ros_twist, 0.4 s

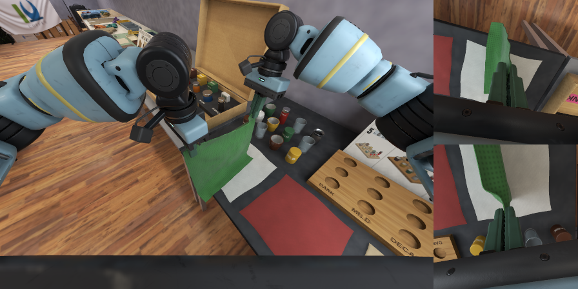R 569 -119 1036, -13 16 -98, 78 63 0, 2. L 421 65 1027, 2 -4 -100, 78 63 -1, 2. Base. Head 0 49. Camera 188 0 1319, 66 0 -75, 0 -100 0

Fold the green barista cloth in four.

right_twist: {linear: {x: 0.049, y: 0.039, z: -0.057}, angular: {x: 0.00, y: 0.00, z: 0.00}}
right_gripper: {position: 0.000}
left_twist: {linear: {x: 0.049, y: 0.038, z: -0.058}, angular: {x: 0.00, y: 0.00, z: 0.00}}
left_gripper: {position: 0.001}
cmd_vel: {linear: {x: 0.000, y: 0.000}, angular: {z: 0.000}}
head: {pan: 0.00, tilt: 0.00}
